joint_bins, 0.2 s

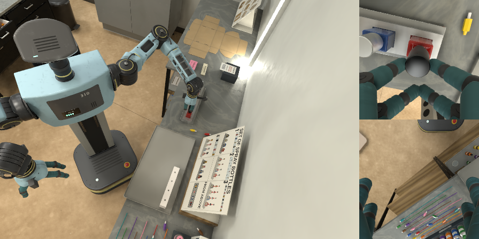R joints -19 131 45 121 132 -85 -38, 358 -201 399, 0 0 -100, 0 100 0, 112, tips 19 -66 131, 19 66 131, -19 66 131, -19 -66 131. L joints 85 127 -108 117 -99 70 -47, 194 552 122, -3 3 -100, 78 -62 -4, 22, tips 18 17 131, 19 -21 132, -19 -5 127, -19 6 127. Torso joints 724. Base. Camera 711 15 1198, -37 35 -86, 51 85 13

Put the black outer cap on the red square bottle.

128 128 128 128 128 128 128 255 128 128 128 128 128 128 128 128 128 128 128 128 128 126 124 127 127 124 129 17 128 128 128 128 128 128 128 128 128 128 128 128 128 128 128 128
